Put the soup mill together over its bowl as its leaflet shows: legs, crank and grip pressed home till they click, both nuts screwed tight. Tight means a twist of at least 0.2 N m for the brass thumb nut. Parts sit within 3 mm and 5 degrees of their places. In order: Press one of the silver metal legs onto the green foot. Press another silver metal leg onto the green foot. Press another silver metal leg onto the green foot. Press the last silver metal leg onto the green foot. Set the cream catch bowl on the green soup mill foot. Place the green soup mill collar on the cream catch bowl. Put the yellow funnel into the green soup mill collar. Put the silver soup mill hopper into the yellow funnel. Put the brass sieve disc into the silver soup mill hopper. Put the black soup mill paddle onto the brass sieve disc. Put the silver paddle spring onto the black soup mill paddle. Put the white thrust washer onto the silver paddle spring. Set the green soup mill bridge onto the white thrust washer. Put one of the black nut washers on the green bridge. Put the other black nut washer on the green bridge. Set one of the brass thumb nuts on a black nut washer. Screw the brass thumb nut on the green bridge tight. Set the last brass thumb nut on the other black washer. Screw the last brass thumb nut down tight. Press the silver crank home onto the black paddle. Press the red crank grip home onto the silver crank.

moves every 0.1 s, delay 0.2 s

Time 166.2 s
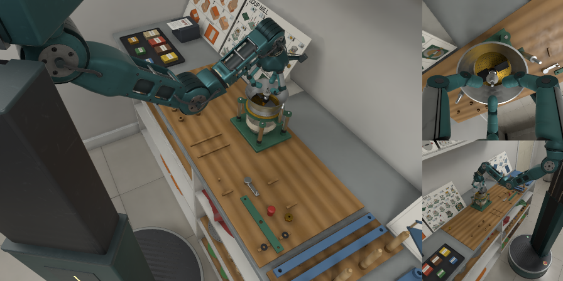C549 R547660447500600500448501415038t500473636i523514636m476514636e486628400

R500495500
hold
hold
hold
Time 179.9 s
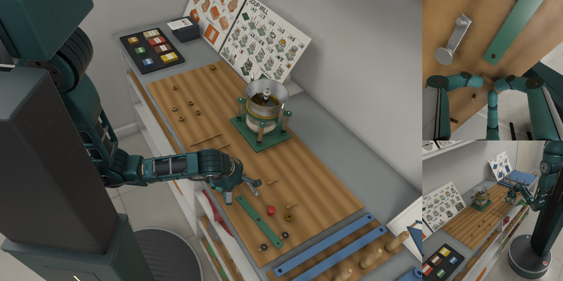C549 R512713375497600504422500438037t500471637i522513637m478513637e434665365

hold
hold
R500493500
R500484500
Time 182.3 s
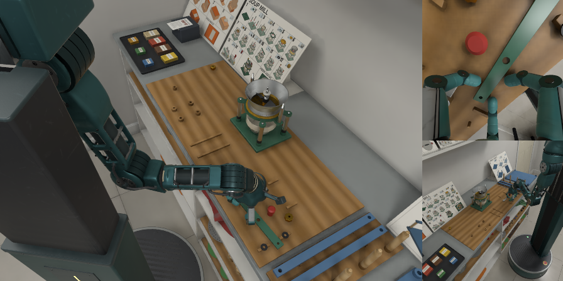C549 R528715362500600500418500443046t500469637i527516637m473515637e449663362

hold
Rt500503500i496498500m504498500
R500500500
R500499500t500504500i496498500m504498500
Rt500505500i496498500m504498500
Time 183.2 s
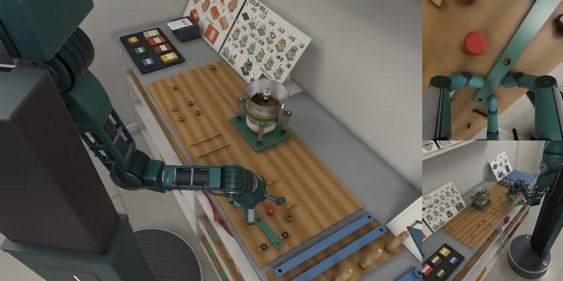C549 R528715362500600500418500443032t500475637i521512637m479512637e449663362

hold
Ri495497500
Ri495497500
Ri495497499
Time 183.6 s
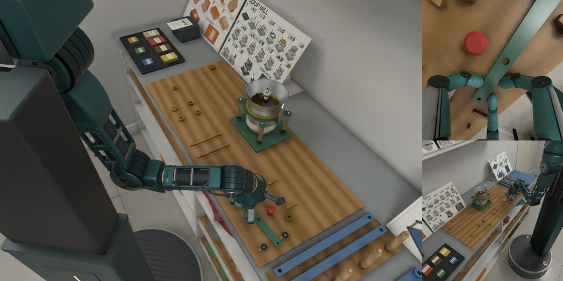C549 R528715362500600500418500443031t500472637i518510637m480511637e449663362

Ri494497499
Ri494497499
R500501500i494497499
Ri494496498
Rt500496500i493496498
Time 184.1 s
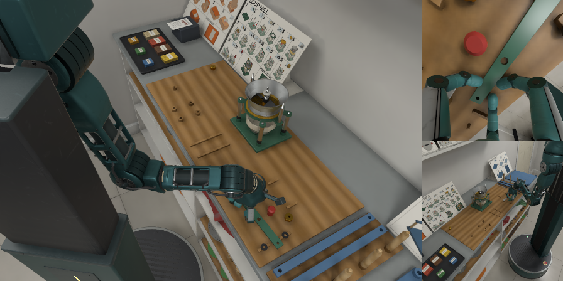C549 R528715362500600500418500443028t500471637i513508638m480511637e449663362

R500502501
Ri494496498
Ri495497499
Rt500502500i498499498m502499499
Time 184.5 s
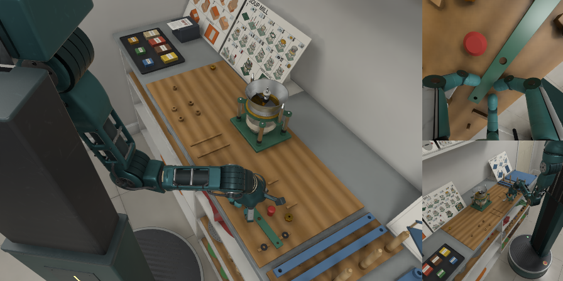C549 R528715362500600500418500443027t500467637i508505637m480511637e449663362

Rt500504499i496498496m505497497
hold
Rt500504499
R500498500501500501500
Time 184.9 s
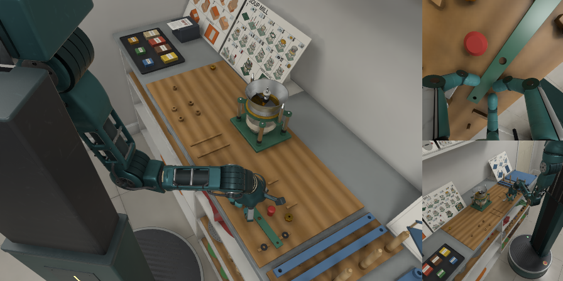C549 R528715362500600500418500443023t500467637i507504637m484509634e449663362

R500496500502500502500
R500494499503499502500
R498494499503498502500
R496494498503497502500
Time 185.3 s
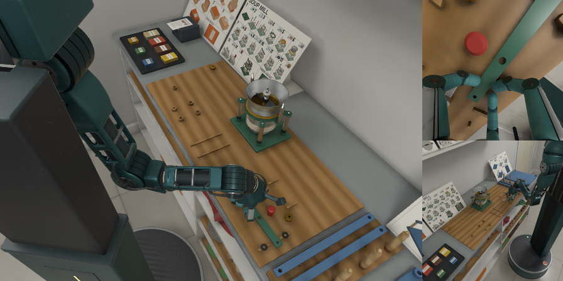C549 R528714362498600503418500442022t500468637i507504636m485509634e450663362

R495495498503497502500
R497496499502498501500
R499498500
hold
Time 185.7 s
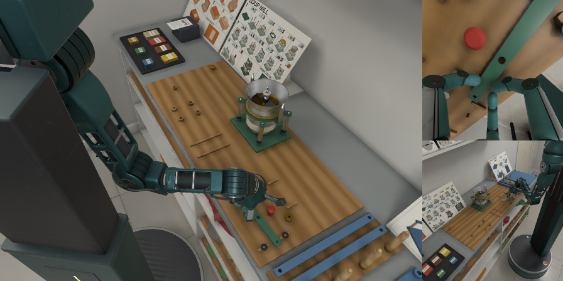C549 R526712361496600507421501439021t500468637i506504635m485509634e451663361

hold
R493500501500496501500
R487500503500493500500
R484500507500494500500
R483500512500496500500
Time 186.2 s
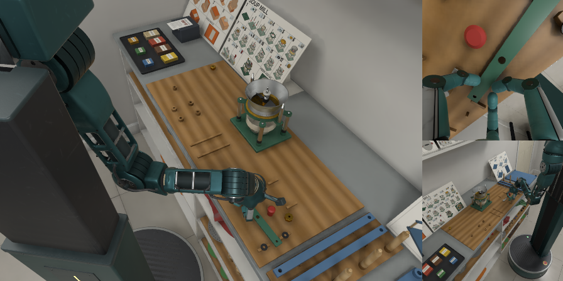C549 R524712362495600506424501435021t500468637i506504635m485509634e449663361

R483500515500497500500
R483500515501498500500
R484500515501498500500
R485500514500497500500
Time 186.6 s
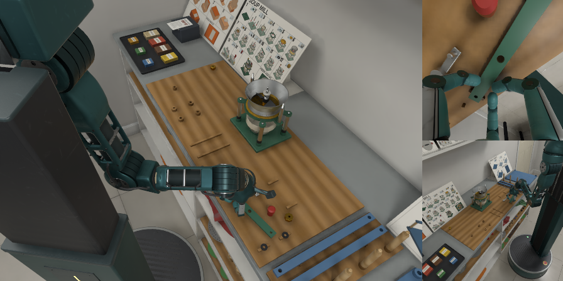C549 R517712367495600506427501432021t500468637i506503635m485509634e442665363

R489503510498498499500
R494505505497499498500
R497504502
hold
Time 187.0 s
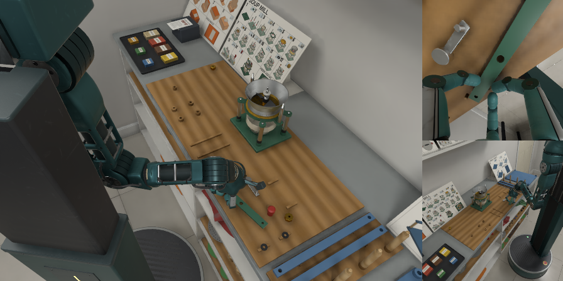C549 R512712372497600504429501430021t500468637i506504635m485509634e437665364

hold
R498501501t500502500i498499499
R499499501t500500501i499500500
R503492500499500500500t500499501i501501500m499501500
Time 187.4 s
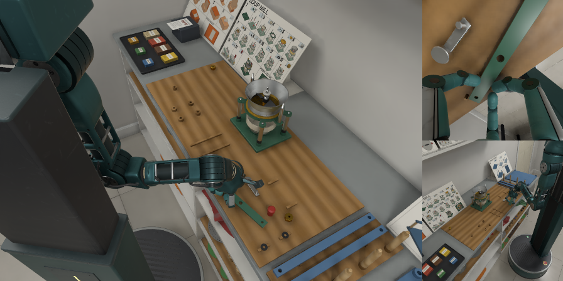C549 R512712372498600504429501430021t500468636i506504636m485509634e436665364

R509486497t500499502i502501500m498501500
R516485491498500499500t500496506i508505500m492505501
R521487484498500498500t500494509i514508501m489506502
R521490483498500498500t500495506i517510501
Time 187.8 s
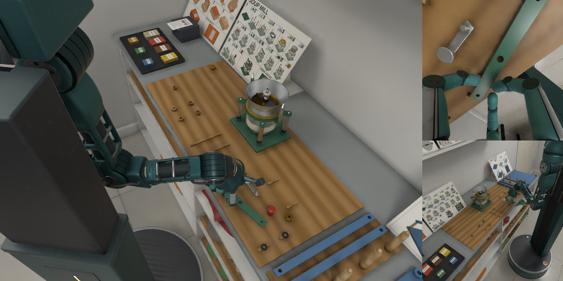C549 R514709371498600503429501430024t500467638i508505636m484509634e440665364

R518492485t500500499i514508501
R510495491499500499500t500503495m497502501
R504498497t500503495
Rt500503496
